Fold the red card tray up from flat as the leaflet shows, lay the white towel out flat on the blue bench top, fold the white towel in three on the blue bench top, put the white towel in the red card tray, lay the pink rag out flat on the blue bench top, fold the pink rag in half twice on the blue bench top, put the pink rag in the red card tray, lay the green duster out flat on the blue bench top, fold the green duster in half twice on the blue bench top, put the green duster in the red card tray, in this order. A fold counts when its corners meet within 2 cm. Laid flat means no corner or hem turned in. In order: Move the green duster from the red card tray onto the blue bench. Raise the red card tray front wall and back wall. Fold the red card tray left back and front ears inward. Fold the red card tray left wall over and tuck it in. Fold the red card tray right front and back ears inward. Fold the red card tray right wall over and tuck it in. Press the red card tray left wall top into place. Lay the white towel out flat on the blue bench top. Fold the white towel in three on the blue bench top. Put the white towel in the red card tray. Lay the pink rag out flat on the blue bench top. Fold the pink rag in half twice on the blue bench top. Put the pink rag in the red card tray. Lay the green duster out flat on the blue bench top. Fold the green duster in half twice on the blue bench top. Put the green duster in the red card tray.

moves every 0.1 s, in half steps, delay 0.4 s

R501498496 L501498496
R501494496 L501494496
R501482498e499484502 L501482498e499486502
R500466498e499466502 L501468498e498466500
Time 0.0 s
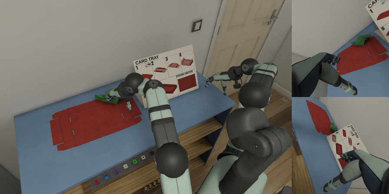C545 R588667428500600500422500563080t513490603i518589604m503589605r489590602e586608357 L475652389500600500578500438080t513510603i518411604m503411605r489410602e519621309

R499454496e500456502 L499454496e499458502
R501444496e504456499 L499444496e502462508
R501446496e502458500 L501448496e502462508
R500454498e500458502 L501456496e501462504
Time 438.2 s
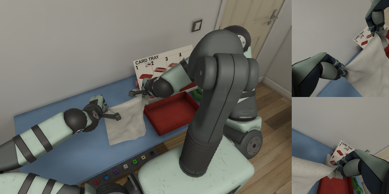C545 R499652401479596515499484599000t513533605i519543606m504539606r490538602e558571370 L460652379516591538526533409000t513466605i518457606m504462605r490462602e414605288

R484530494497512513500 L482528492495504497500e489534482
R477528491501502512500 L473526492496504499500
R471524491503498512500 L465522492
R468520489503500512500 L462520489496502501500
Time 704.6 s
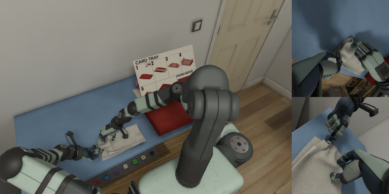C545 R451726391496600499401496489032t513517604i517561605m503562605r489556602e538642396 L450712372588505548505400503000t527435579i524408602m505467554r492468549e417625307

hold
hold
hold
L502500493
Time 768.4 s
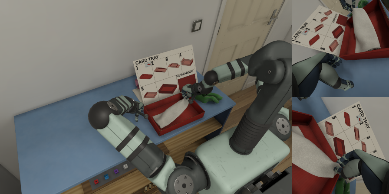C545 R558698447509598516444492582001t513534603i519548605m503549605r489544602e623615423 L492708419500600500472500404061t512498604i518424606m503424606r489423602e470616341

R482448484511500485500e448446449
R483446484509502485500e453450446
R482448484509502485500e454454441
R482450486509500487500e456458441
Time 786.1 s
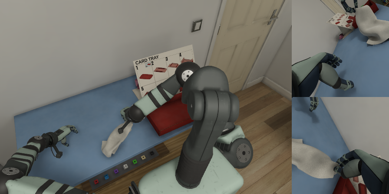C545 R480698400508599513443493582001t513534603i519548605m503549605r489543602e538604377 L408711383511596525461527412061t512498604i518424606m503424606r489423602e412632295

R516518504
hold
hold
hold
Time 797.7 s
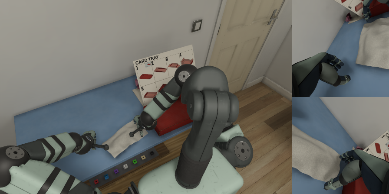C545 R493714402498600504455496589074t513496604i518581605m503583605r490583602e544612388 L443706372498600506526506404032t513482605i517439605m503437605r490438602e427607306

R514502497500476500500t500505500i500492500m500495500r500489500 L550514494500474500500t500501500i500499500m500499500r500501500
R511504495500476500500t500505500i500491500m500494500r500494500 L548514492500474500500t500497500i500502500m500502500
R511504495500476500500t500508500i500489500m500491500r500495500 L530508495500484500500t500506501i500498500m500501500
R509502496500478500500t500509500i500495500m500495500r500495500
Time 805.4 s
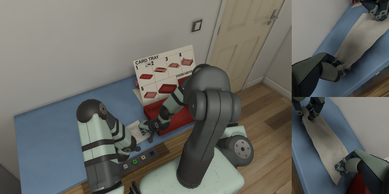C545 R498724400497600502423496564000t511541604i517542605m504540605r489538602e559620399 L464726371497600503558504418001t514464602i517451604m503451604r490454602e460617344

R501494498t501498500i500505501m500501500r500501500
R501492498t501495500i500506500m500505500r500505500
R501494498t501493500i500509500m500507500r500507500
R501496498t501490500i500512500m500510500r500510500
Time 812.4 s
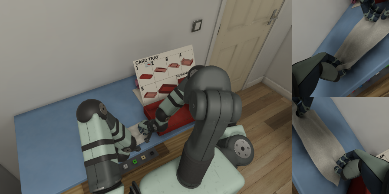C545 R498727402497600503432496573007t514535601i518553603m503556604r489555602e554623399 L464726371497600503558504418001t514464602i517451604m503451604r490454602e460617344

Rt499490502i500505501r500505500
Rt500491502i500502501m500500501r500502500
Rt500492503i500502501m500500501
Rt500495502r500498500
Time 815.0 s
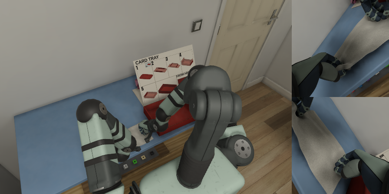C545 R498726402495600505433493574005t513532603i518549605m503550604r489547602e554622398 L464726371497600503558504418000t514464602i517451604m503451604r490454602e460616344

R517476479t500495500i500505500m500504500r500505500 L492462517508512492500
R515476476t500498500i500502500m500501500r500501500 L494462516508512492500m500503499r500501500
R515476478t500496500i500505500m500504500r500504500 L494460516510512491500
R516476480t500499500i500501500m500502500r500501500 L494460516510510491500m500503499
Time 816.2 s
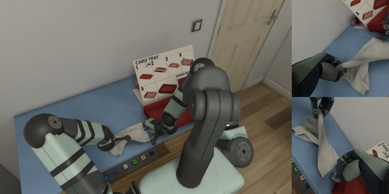C545 R505711394491599510436486576039t512514604i518565605m503565605r489566602e553609391 L460704380515598514543507410000t514463602i518452604m503453604r490455602e434605315

hold
hold
hold
L500498500
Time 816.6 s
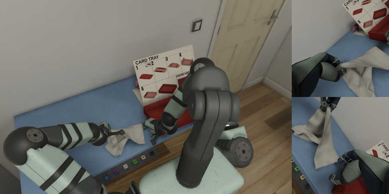C545 R505711394491599510436486576044t512511604i518567605m503568605r489568602e553609390 L458698382521596517540507408000t514463602i518452604m503453604r490455602e430605309

hold
R501500498
hold
hold
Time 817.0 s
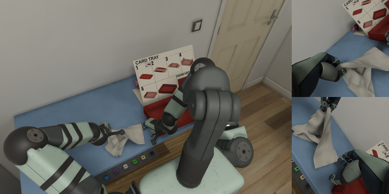C545 R505711394491599510436486576044t512511604i518567605m503568605r489568602e553609390 L459698382521596517540507408000t514463602i518452604m503453604r490455602e430605309

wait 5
R488504493499498502500t500501500r500499500 L501494498
R474508488497496503500t500502500i500499500m500498500r500498500 L501488496
R469508485495494503500t501504500i500498500m500499500 L501484496
R471506485493494504500t501509499i500495500m500497499r500498500e503520514 L501484498
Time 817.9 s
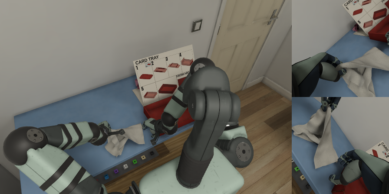C545 R505711394491599510436486576044t512511604i518567605m503568605r489568602e553609390 L459698382521596517540507409000t514463602i518452604m503453604r490455602e430605309

R469506485493494504500t500502500i500498500m500498500 L503486497
R470506487495494503500t500504500i500498500m500498500r500498500 L504486499
R471508485495494503500t500498500 L502486500
R474506486495496503500t500502500i500499500 L500486498
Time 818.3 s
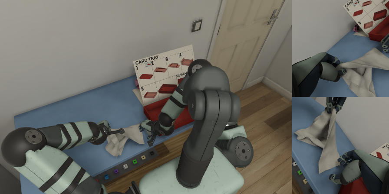C545 R498713391488599506434488574038t513515604i518565605m503566605r489566602e552612392 L458696382521596517540507409000t514463602i518452604m503453604r490455602e431604307

R483502490497496503500t500499500m500499500 L501490498
hold
hold
R504500499
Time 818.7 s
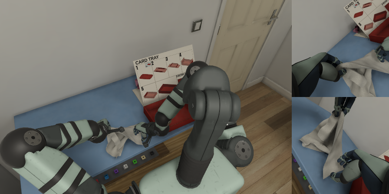C545 R492715388486599501431489572035t513516604i518563605m503564605r489564602e550615393 L458693382521596517540507409000t514463602i518452604m503453604r490455602e431602305

hold
hold
R497500495503512503500t500495500i500504500m500504500r500504500
R492500492506522509500t500497500i500502500m500502500r500502500
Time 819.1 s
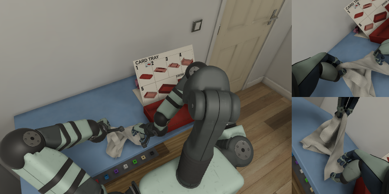C545 R491715388485599500430489571034t513516604i518563605m503563605r489564602e550615393 L459692382521596517540507409000t514463602i518452604m503453604r490455602e432602305

R487500489509524510500t500494500i500505500m500505500r500505500
R486500487509524510500t500498500i500502500m500501500r500501500
R486498487509524510500t500495500i500505500m500504500r500504500
R486500487506522509500t500493500i500507500m500506500r500506500 L502498500
R490508492506514507500t500492500i500508500m500508500r500508500
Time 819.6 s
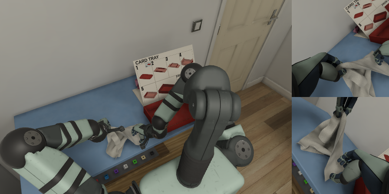C545 R489715387482598505439485577040t513513604i518565605m503566605r489566602e539616387 L459692382521596517540507409000t514463602i518452604m503453604r490455602e432602305

R495518497
R498524500
R498526499
R497526497e492528508
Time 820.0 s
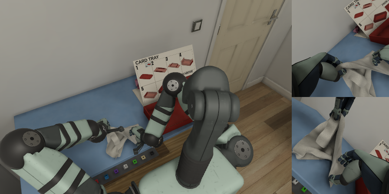C545 R486715385477596514453477585051t513507604i518572605m503571605r489572602e525619377 L458692382521596517540507409000t514463602i518452604m503453604r490455602e432602305

R497524497
R496514507
R494504516e519508528
R493498522
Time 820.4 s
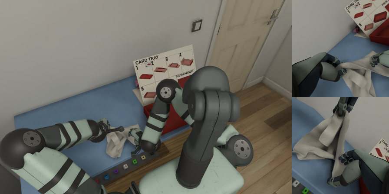C545 R484721385476596515454475585060t513503604i518576605m503575605r489576602e521625377 L458692382521596517540507409000t514463602i518452604m503453604r490455602e432602305

R494500524
R491498523
R492496518
R500496510500494500500
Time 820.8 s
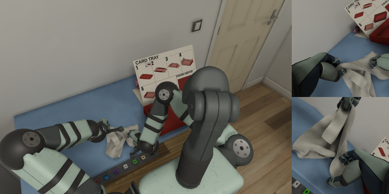C545 R482723387476596515454475585060t513503604i518576605m503576605r489576602e524627380 L458692382521596517540507409000t514463602i518452604m503453604r490455602e432602305

R509496504498490500500
R515496502498488500500
R515496502500488500500
R512496499500488500500
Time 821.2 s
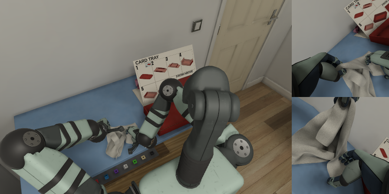C545 R480723392476596515454475585060t513503604i518576605m503576605r489576602e527626383 L458692382521596517540507409000t514463602i518452604m503453604r490455602e432602305

R510496500500488500500
hold
R504498499500498502500
hold
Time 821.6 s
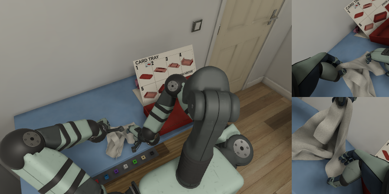C545 R483723393475596512446476581060t513503604i518576605m503576605r489576602e532623387 L458692382521596517540507409000t514463602i518452604m503453604r490455602e432602305

hold
R517480496492502502500 L497478495498500500500
R532460494487506505500 L494458491499500502500
R536454497485506506500t500499500i500501500m500501500r500501500 L496446491499500504500
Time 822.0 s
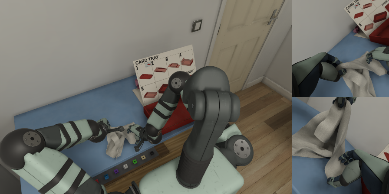C545 R484722393474596511443476578060t513503604i518576605m503576605r489576602e534623388 L458692382521596517540507409000t514463602i518452604m503453604r490455602e432602305

R533458500485506506500 L496444493497500505500
R526462506484504512500t500498500i500502500m500502500r500502500 L491446496497500505500
R517468508485500516500t500499500i500501500m500501500r500501500e594498538 L489446497499500504500
R511472510486500518500t500497500i500503500m500503500r500503500 L488444495499500504500
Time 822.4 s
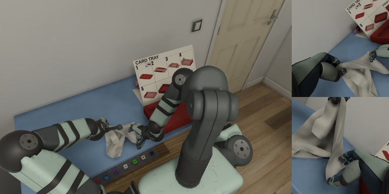C545 R487717393472596506445479581060t513503604i518576605m503576605r489576602e543616390 L457687381520597516540507408000t514463602i518452604m503453604r490455602e433598300

R507474511486500518500t500499500i500501500m500501500r500501500 L490442492497500505500
R504474507486500520500t500497500i500503500m500503500r500503500 L487440491e506492467
R503474505486500520500t500499500i500501500m500501500r500501500 L487436491499500504500e492504469
R503476505484498518500t500496500i500504500m500504500r500504500 L485434489499500504500e483512475
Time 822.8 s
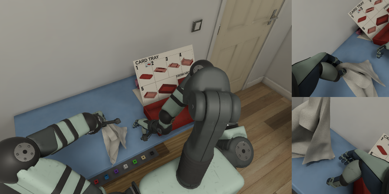C545 R492709394463593496449484584063t513502604i518577605m503577605r489577602e561614396 L454675380517598515539507408000t514463602i518452604m503453604r490455602e436593292

R504478509484498518500t500499500i500501500m500501500r500501500 L483434490e481514480
R507478511486500520500t500497500i500503500m500504500r500504500 L484434494499500502500e484512487
R508478508486500520500t500499500i499500500m500501500r500501500 L486434495497500505500e489510497
R510478508486500520500t500496500i500504500m500504500r500504500 L488436493e492510502
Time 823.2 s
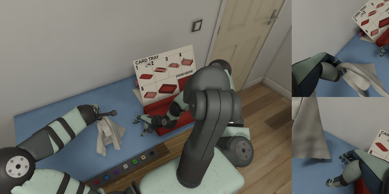C545 R492704395451586486451486586068t513499604i518580605m503579605r489580602e578618400 L451662378513598513539507408000t514463602i518452604m503453604r490455602e435593285

R508478508486500518500 L488442493499498504500e493508504
R505484503490500511500 L492464494
L497488497
hold
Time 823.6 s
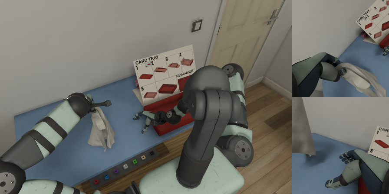C545 R493699397439576477452488587073t512496604i517582605m503583605r489583602e591625401 L448647377511599512539507408000t514463602i518452604m503453604r490455602e432596282

hold
hold
L501498498
hold
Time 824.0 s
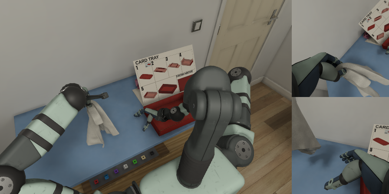C545 R494696398434570473453490588079t512493604i518586605m503585605r489586602e595626401 L446641376510599512540507409000t514463602i518452604m503453604r490455602e432596282

hold
hold
hold
hold
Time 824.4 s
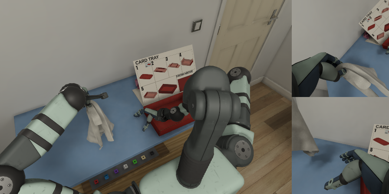C545 R493696398434570473453490588079t512493604i518586605m503585605r489586602e595626401 L446641376510599512540507409000t514463602i518452604m503453604r490455602e432596282

hold
hold
hold
hold
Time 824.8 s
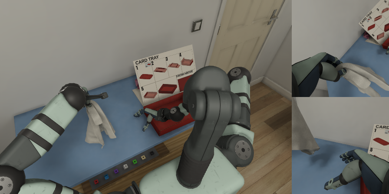C545 R493696398434570473453490588079t512493604i518586605m503585605r489586602e595626401 L446641376510599512540507409000t514463602i518452604m503453604r490455602e432596282

hold
hold
hold
hold
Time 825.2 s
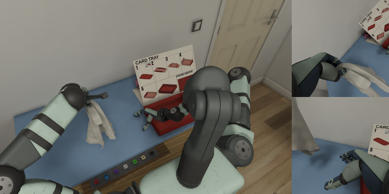C545 R493696398434570473453490588079t512493604i518586605m503585605r489586602e595626401 L446641376510599512540507409000t514463602i518452604m503453604r490455602e432596282

hold
hold
hold
hold
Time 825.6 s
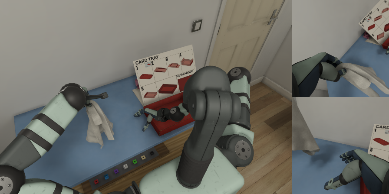C545 R493696398434570473453490588079t512493604i518586605m503585605r489586602e595626401 L446641376510599512540507409000t514463602i518452604m503453604r490455602e432596282

hold
hold
hold
hold
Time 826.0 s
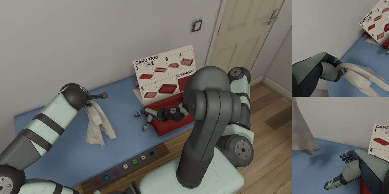C545 R493696398434570473453490588079t512493604i518586605m503585605r489586602e595626401 L446641376510599512540507409000t514463602i518452604m503453604r490455602e432596282

hold
hold
hold
hold
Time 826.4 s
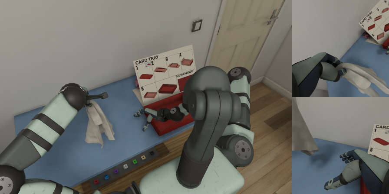C545 R493696398434570473453490588079t512493604i518586605m503585605r489586602e595626401 L446641376510599512540507409000t514463602i518452604m503453604r490455602e432596282

hold
hold
hold
hold
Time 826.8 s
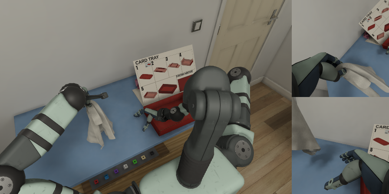C545 R493696398434570473453490588079t512493604i518586605m503585605r489586602e595626401 L446641376510599512540507409000t514463602i518452604m503453604r490455602e432596282

hold
hold
hold
hold
